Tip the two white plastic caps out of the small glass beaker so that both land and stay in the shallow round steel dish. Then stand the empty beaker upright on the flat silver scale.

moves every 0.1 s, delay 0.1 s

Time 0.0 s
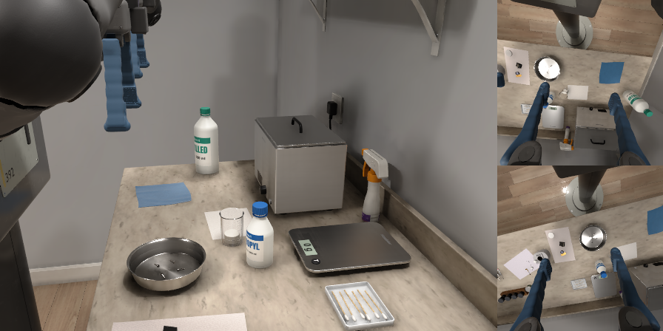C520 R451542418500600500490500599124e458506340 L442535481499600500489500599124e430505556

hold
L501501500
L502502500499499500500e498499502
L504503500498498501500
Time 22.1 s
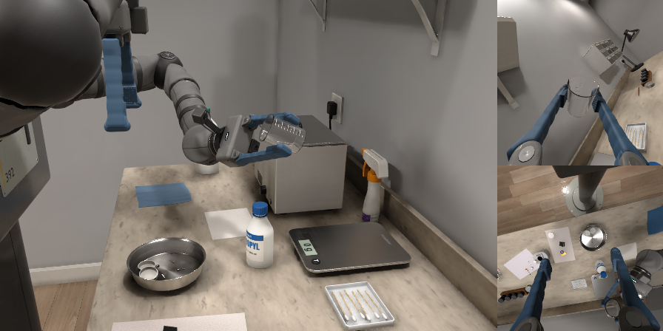C520 R451542418500600500490500599124e458506340 L517556443566469431472575440046e442546558

L513504505497497506500
L517506506496496508500
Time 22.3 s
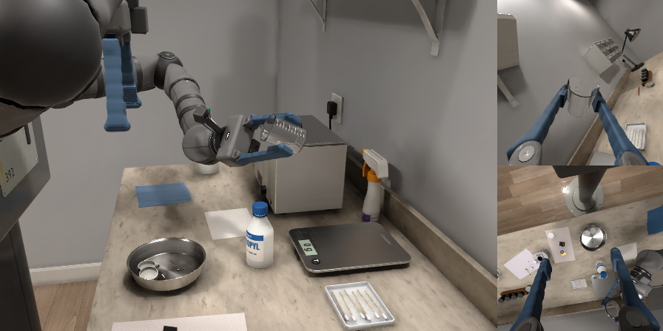C520 R451542418500600500490500599124e458506340 L519557443567470432471574439046e442546558

L521507507496495511500
L525510508495494513500
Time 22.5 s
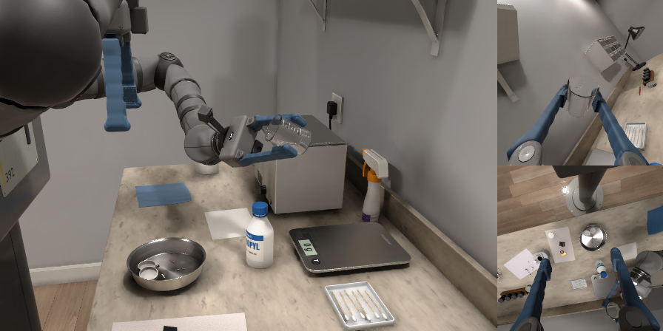C520 R451542418500600500490500599124e458506340 L521557444569471434470572437046e442547558

L528512508494493515500
L530515510493492517500
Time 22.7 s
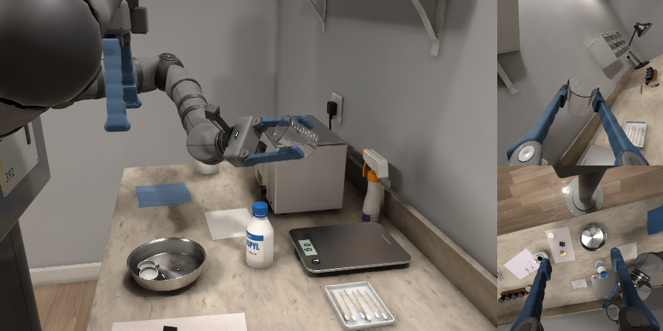C520 R451542418500600500490500599124e458506340 L526559445574476438466567434046e443547556

L530516511492491517500e507498491
L529518512492491517500
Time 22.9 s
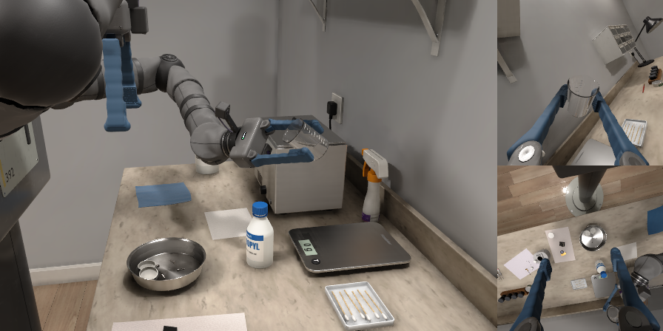C520 R451542418500600500490500599124e458506340 L531562447579481442463560429046e444547555

L528519512493491517500
L526521512493492517500
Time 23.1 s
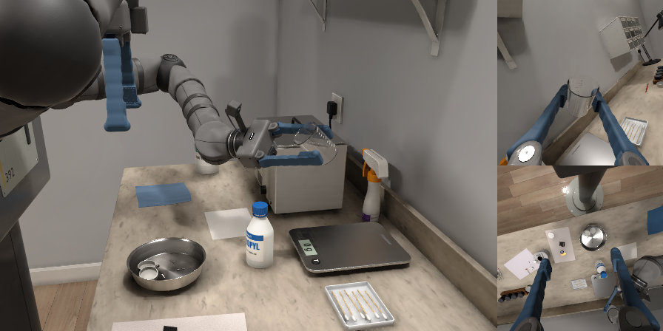C520 R451542418500600500490500599124e458506340 L536565449584486447461553424046e446547553

L524521510493492516500
L521522510493492516500
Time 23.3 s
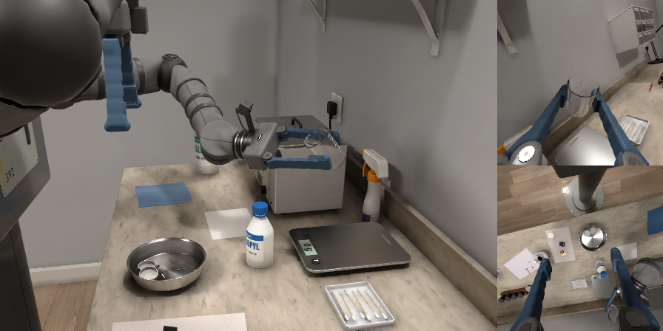C520 R451542418500600500490500599124e458506340 L540568451586491451460547421046e446547553

L519523509493493515500
L517523508494493515500
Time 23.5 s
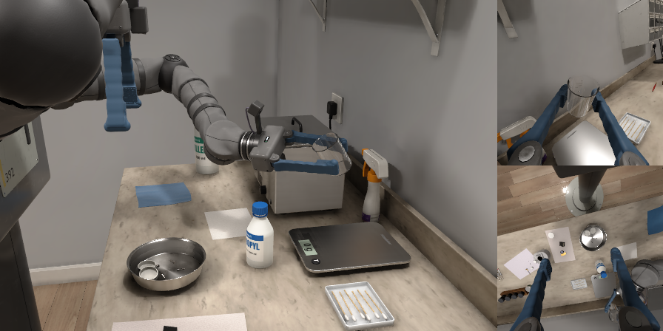C520 R451542418500600500490500599124e458506340 L544573453590499456460538417046e448547550

L516524507494493514500
L514524506494493514500
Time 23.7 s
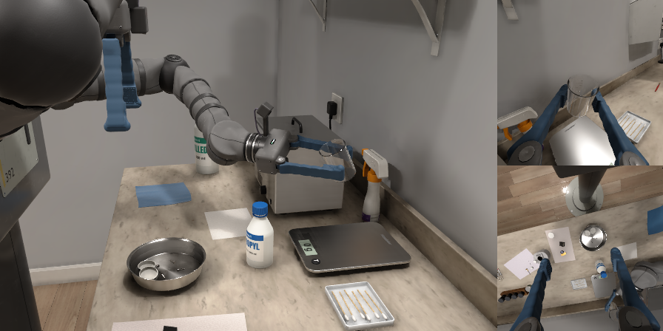C520 R451542418500600500490500599124e458506340 L547576454591503458460533415046e448547550

L511525506494493514500
L509525506495494513500e506496491
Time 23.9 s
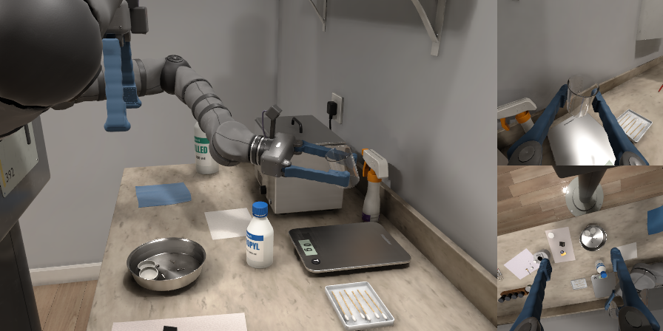C520 R451542418500600500490500599124e458506340 L549580455592509462461526412046e449547548

L508526506495494513500e505496491
L507527506495494513500e505497491
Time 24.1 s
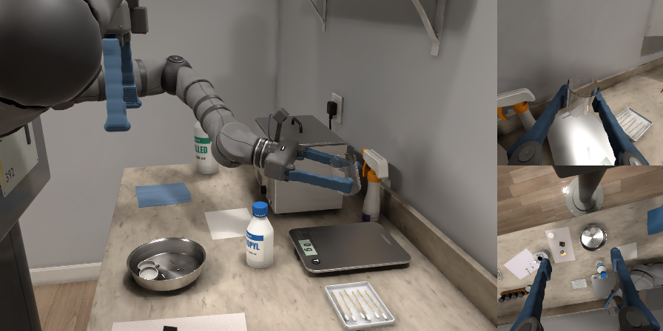C520 R451542418500600500490500599124e458506340 L551584456592516465462520410046e450547547

L506529506494494514500e505499491
L505529506494494513500
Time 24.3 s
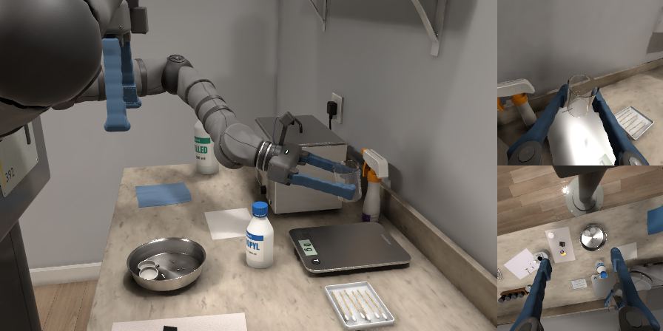C520 R451542418500600500490500599124e458506340 L552589457592521467464515408046e451546545

L503528505495494512500
L501525503496495510500
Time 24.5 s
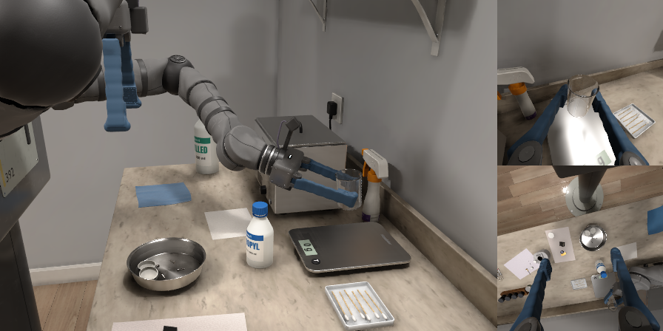C520 R451542418500600500490500599124e458506340 L553594458591528470466508406046e452547544

L501522503497496508500
L501518502498497506500
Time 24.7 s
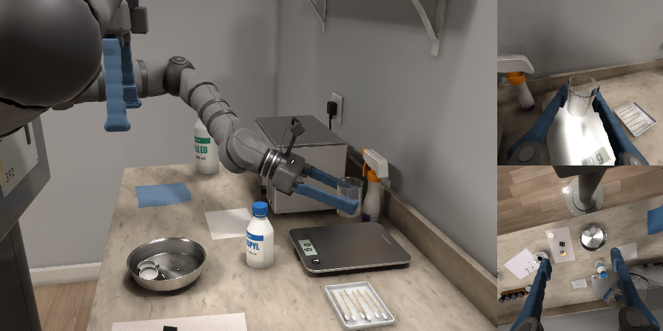C520 R451542418500600500490500599124e458506340 L553599459590534472470503405046e453548542

L501514500
L501510499
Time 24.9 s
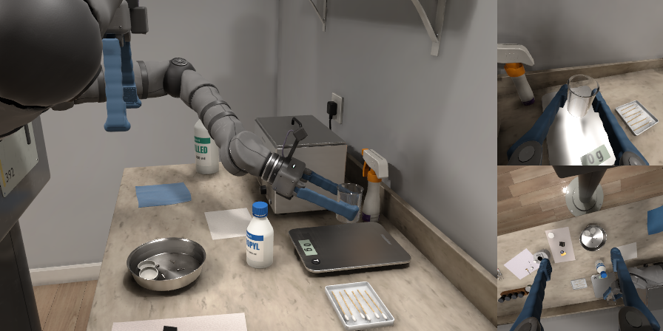C520 R451542418500600500490500599124e458506340 L554602459589536473471501404046e453548542

L501509499
L501508500
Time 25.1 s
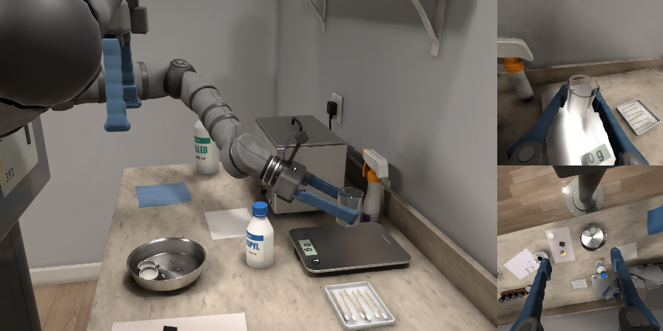C520 R451542418500600500490500599124e458506340 L554604459589537474471500404046e453549541

L500507501
L500505501
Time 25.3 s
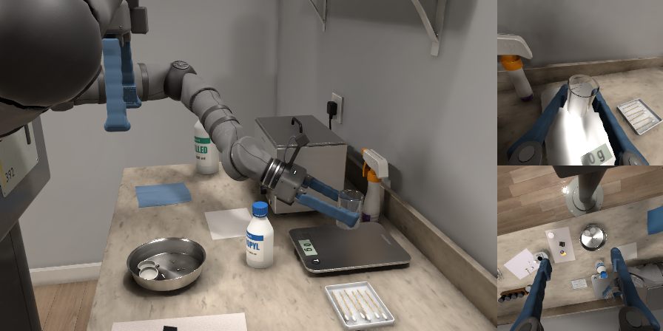C520 R451542418500600500490500599124e458506340 L554606459589537474471500404046e453550541

hold
hold
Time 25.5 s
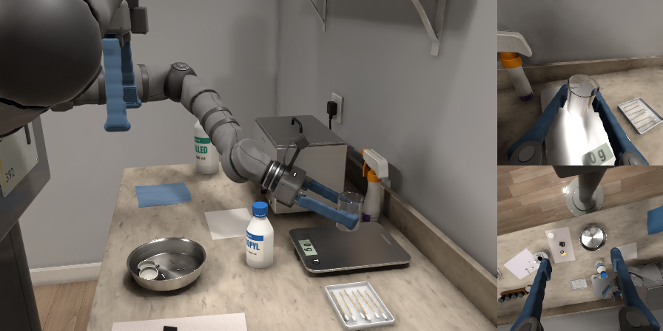C520 R451542418500600500490500599124e458506340 L554606459589537474471500404046e453551541

hold
L500501500
L500503500
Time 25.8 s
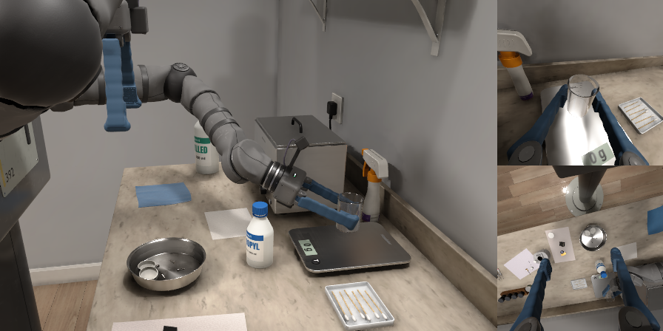C520 R451542418500600500490500599124e458506340 L554606459589537474471500404046e453551541

L500505500
L500506500
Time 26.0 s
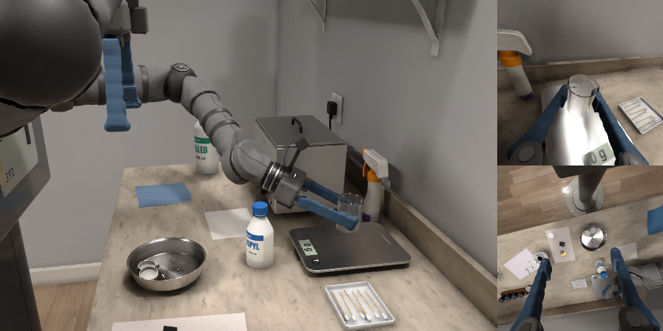C520 R451542418500600500490500599124e458506340 L554607459589537474471501404046e453551541

L500507501
L500508501
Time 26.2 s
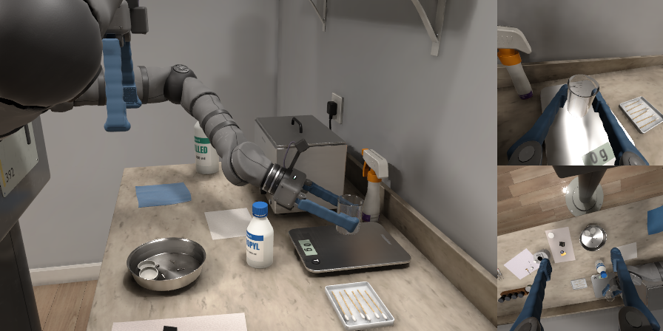C520 R451542418500600500490500599124e458506340 L554608459589537474471501404046e453552540

L500508501
L500507501
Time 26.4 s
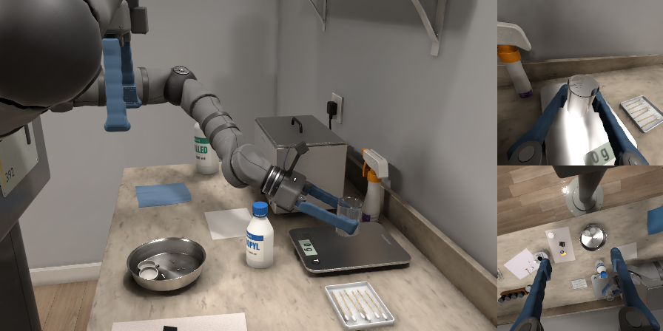C520 R451542418500600500490500599124e458506340 L554610459589537474471500404046e453553540

L500506500
L500506500
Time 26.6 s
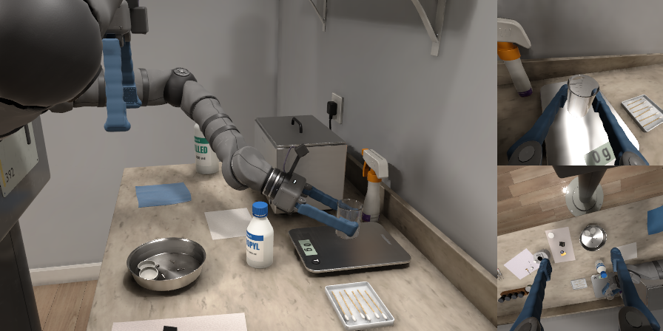C520 R451542418500600500490500599124e458506340 L554611459589537474471501404046e453554540

L500506500
L500505499
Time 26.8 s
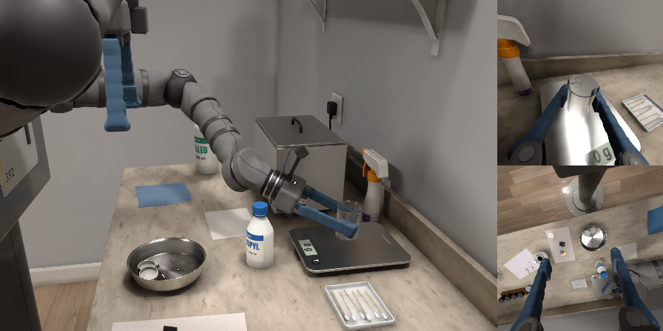C520 R451542418500600500490500599124e458506340 L554612459589537474471500404046e453555540

L500504499
L500503499
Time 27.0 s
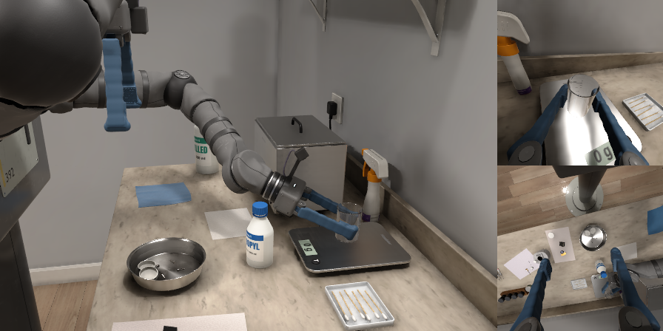C520 R451542418500600500490500599124e458506340 L554613459589537474471500404046e453556540

L501502500
L501502500
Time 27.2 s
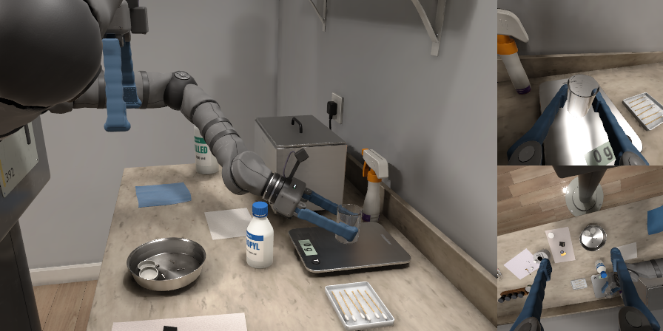C520 R451542418500600500490500599124e458506340 L554613459589537474471501404046e453556540

hold
L499502499
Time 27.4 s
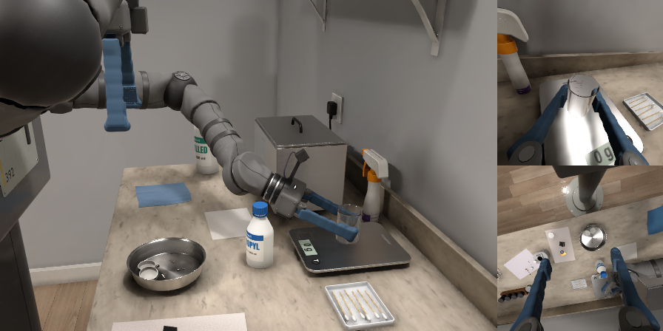C520 R451542418500600500490500599124e458506340 L554614459589537474471501404046e453556540

hold
L499502500
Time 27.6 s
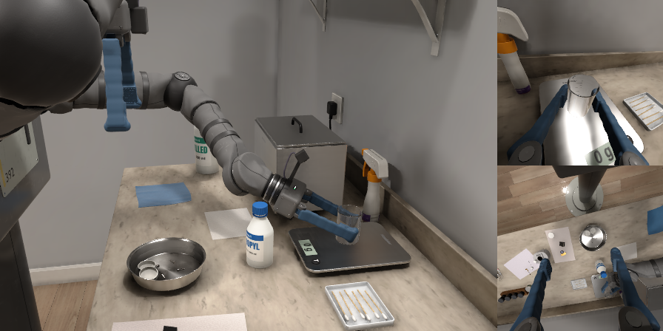C520 R451542418500600500490500599124e458506340 L554614459589537474471501404046e453557540

hold
L500502500
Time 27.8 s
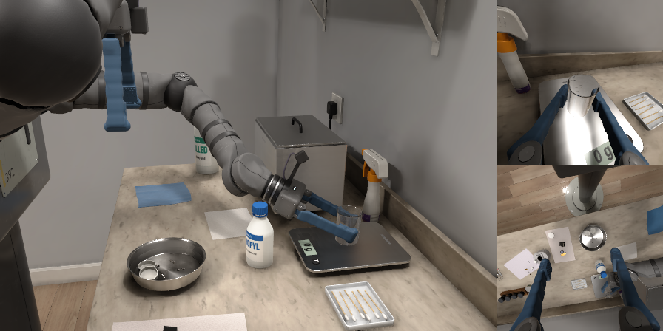C520 R451542418500600500490500599124e458506340 L554614459589537474471501404046e453557540

hold
L500502500
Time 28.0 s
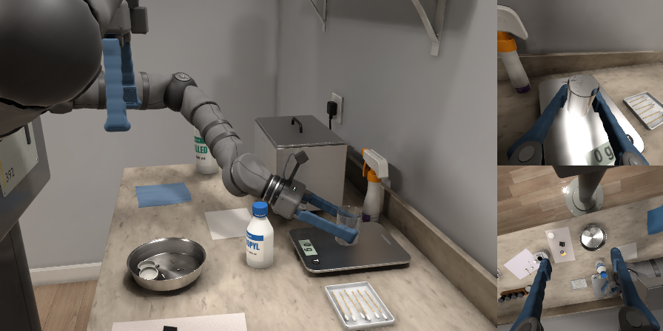C520 R451542418500600500490500599124e458506340 L554614459589537474471501404046e453557540

L500502501
L500502501
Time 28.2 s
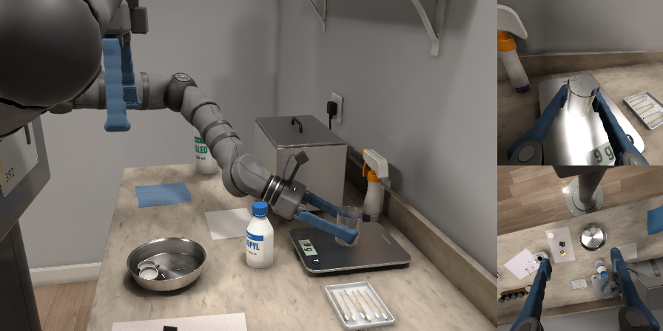C520 R451542418500600500490500599124e458506340 L554615459589537474471501404046e453557540

L500503501
L500500500
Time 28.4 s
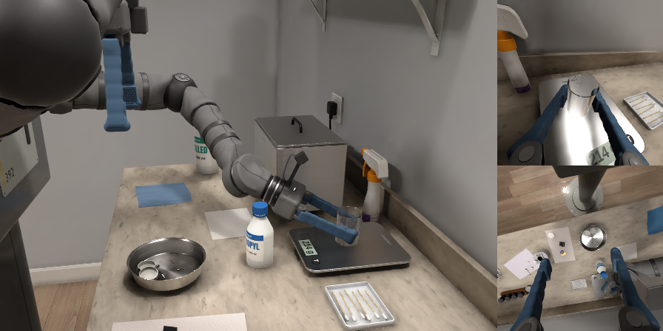C520 R451542418500600500490500599124e458506340 L554615459589536474471500404046e453557540

hold
hold
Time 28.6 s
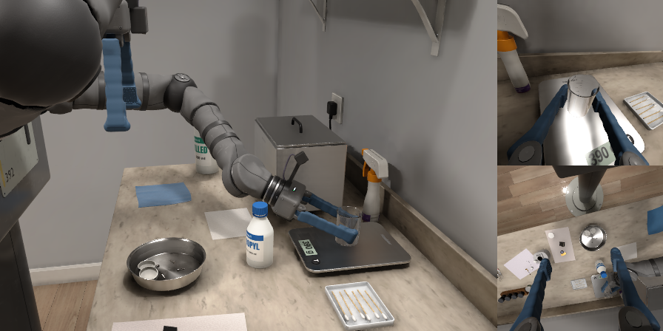C520 R451542418500600500490500599124e458506340 L554615459589537474471500404046e453557540

hold
hold
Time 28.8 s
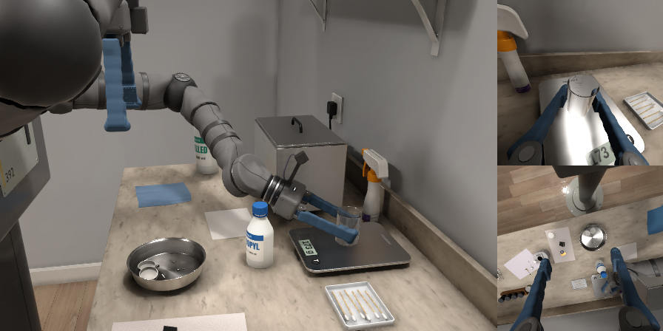C520 R451542418500600500490500599124e458506340 L554615459589537474471501404046e453557540

hold
L500500500500500500514
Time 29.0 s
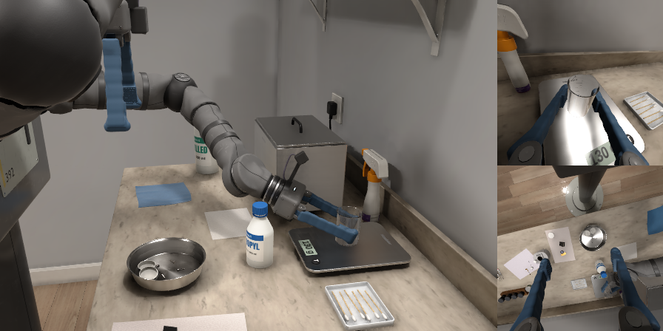C520 R451542418500600500490500599124e458506340 L554615459589537474471501404046e453557540

L500500500500500500507
hold
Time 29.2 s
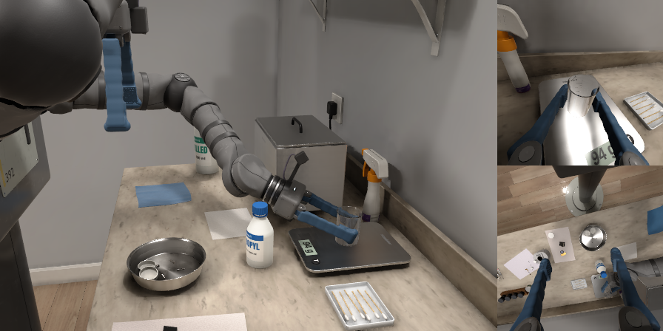C520 R451542418500600500490500599124e458506340 L554615459589537474471501404046e453557540

hold
hold
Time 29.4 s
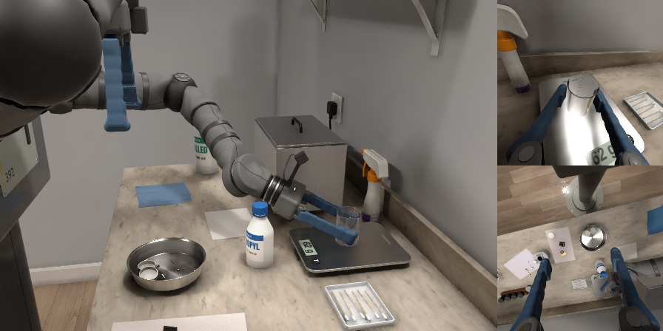C520 R451542418500600500490500599124e458506340 L554615459589537474471501404056e453557540

hold
L500500500500500500519
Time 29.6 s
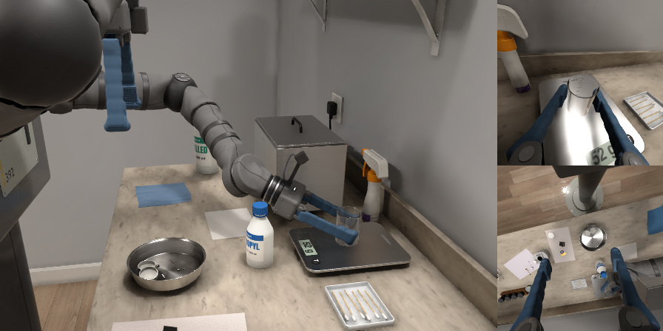C520 R451542418500600500490500599124e458506340 L554615459589537474471501404053e453557540

hold
hold
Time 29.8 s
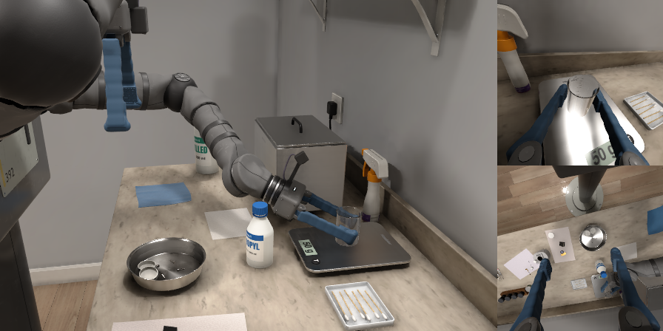C520 R451542418500600500490500599124e458506340 L554615459589537474471501404053e453557540

hold
hold
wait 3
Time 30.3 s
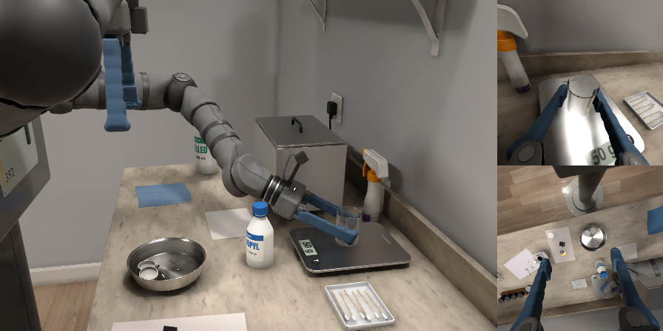C520 R451542418500600500490500599124e458506340 L554615459589537474471501404068e453557540

hold
hold
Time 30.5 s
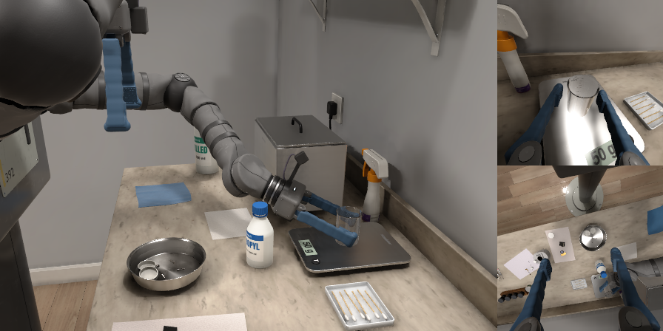C520 R451542418500600500490500599124e458506340 L554615459589537474471501404072e453557540

L500500500500500500515
hold
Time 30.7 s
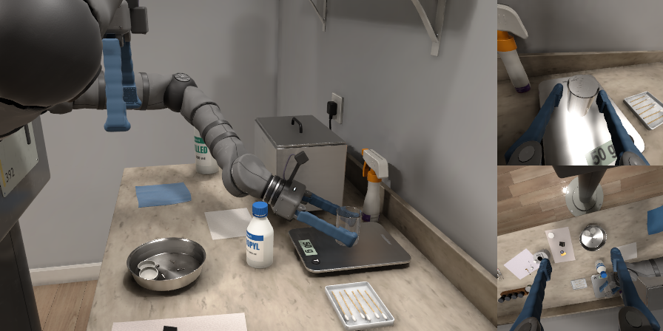C520 R451542418500600500490500599124e458506340 L554615459589537474471501404085e453557540

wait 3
L499499501
L497498501
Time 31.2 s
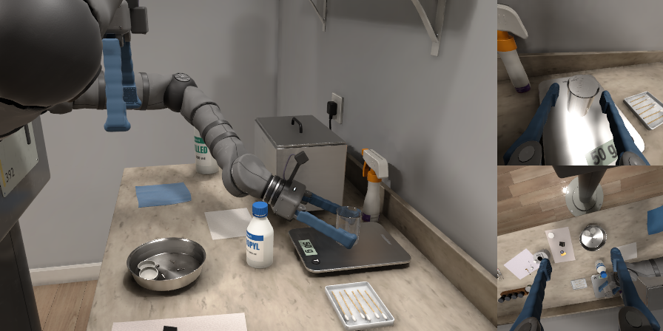C520 R451542418500600500490500599124e458506340 L554615459589537474471501404087e453557540

L494495503
L492492504500500500503
